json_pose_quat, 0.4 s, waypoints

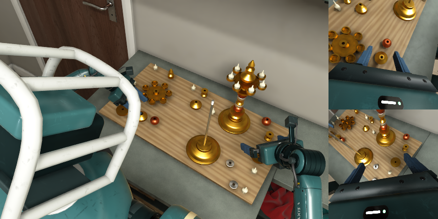R 509 -265 177, 50 51 -70, 71 -70 0, 110. L 497 181 79, 19 -69 -70, -96 -27 0, 60. Base. Camera -52 -268 927, 53 33 -78, 53 -85 0
{"right": {"position": [0.509, -0.265, 0.177], "rotation": [0.148, -0.850, -0.357, -0.358], "gripper": 0.110}, "left": {"position": [0.497, 0.181, 0.079], "rotation": [0.234, 0.737, -0.556, 0.307], "gripper": 0.060}, "base": [0.000, 0.000, 0.000]}

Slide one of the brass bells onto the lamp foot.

{"left": {"position": [0.495, 0.182, 0.029], "rotation": [0.234, 0.737, -0.555, 0.307]}}
